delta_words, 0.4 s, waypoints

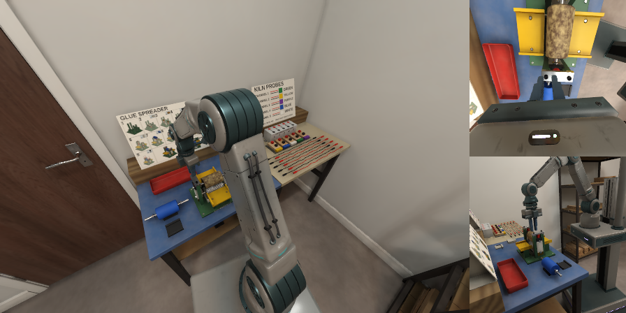R -197 536 497, 0 100 1, 63 0 -78, 16. Base. Camera 1543, 0 66 75, 100 0 0

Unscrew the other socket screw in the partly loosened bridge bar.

R left 1 down 15 away 3 cw 39 B500500500
